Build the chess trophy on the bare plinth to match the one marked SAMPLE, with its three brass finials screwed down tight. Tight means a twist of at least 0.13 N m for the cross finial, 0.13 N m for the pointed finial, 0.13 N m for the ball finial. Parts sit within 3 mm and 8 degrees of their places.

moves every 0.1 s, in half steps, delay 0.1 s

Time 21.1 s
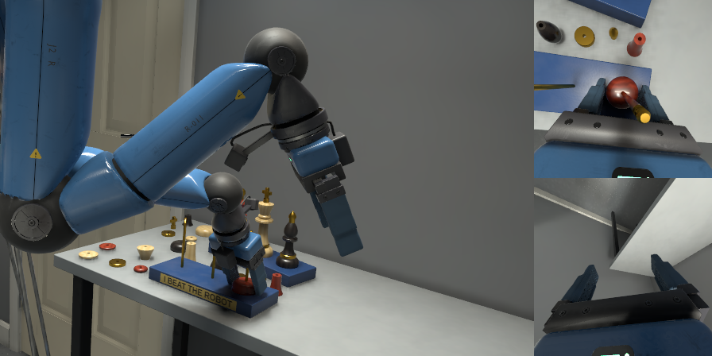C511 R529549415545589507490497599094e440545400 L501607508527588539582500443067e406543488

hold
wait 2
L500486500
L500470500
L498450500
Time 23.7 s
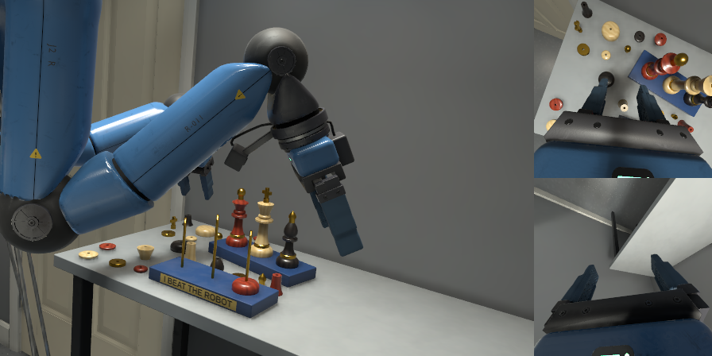C511 R529549415545589508490497599094e440545400 L464579573517588543594499465053e394545498

L455554581502490502500
L457558581502490500500
L456558577502492500500
L459556570500492500500
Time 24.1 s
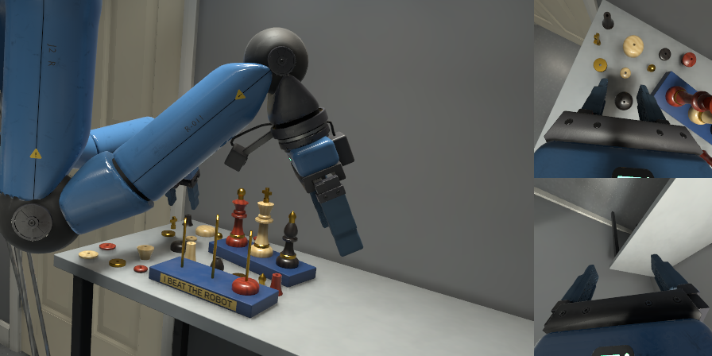C511 R529549415545589508490497599094e440545400 L452593594513588545596500472053e396544505

L466554563500492500500
L473548550
L481540535502496500500
L489528522
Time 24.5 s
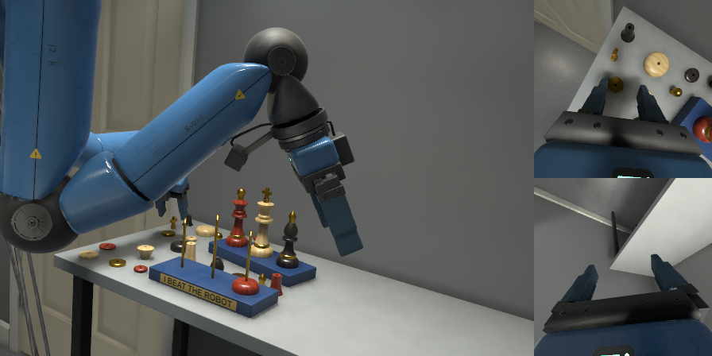C511 R529549415545589507490497599094e440545400 L445604606511588545597500477053e398542512

L495518511
L498508502
hold
hold
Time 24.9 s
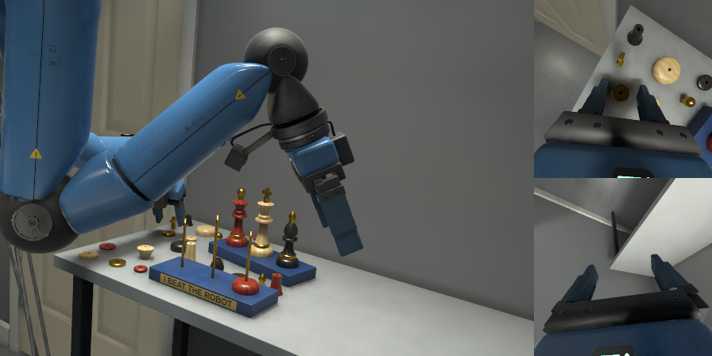C511 R529549415545589507490497599094e440545400 L444608608511588546597500478053e398541513

hold
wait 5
L500506502
L500514502
L500524500
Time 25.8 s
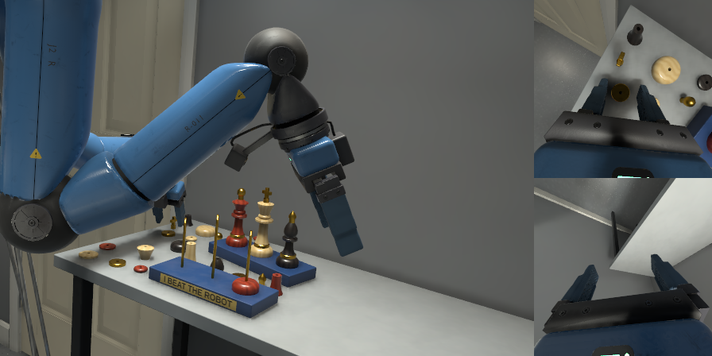C511 R529549415545589507490497599094e440545400 L444609609511588546597500478053e399541514

L500528498
L500522498
L500514500500500500460
L498508500500500500460
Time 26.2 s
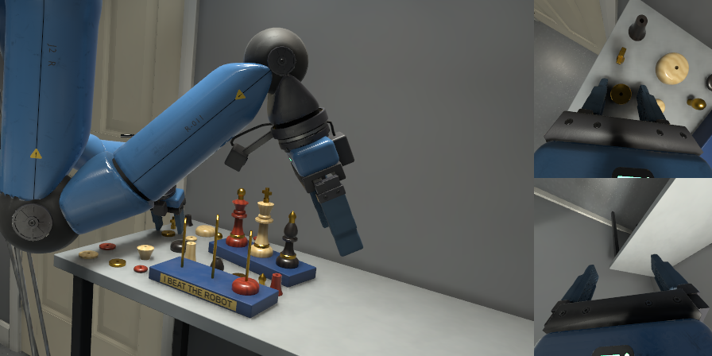C511 R529549415545589507490497599094e440545400 L444613608511588546597500478053e399541515

L498504500500500500460
hold
L500498500500500500462
hold
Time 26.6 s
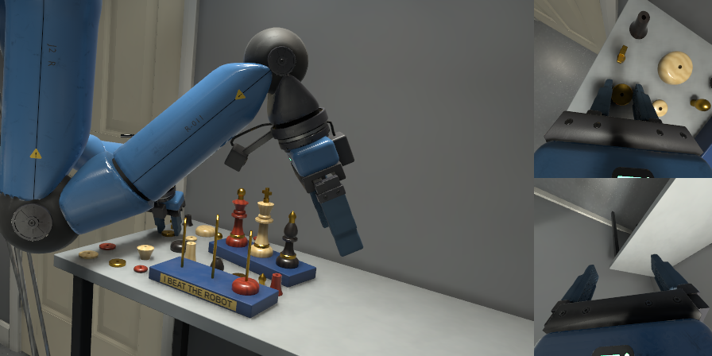C511 R529549415545589507490497599094e440545400 L444615608511588546597500478037e399541515

hold
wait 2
L500486500
L502472498
L508454485
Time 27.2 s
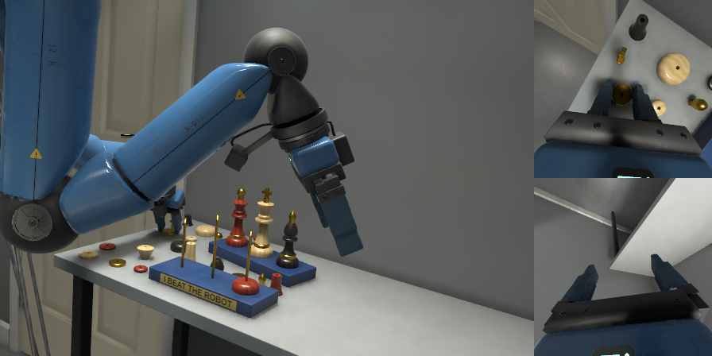C511 R529549415545589507490497599094e440545400 L444612608511588546597500478037e399541514

L516438470500502500500
L529434448500504500500
L541438428500506500500
L549444417500508500500
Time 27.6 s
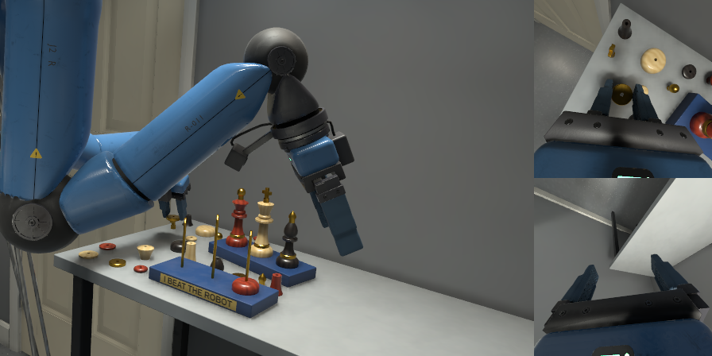C511 R529549415545589507490497599094e440545400 L449600600512588546597500476037e397543508

L551452412498508500500
L552456410498510500500
L554460410500510500500
L554464408500508500500
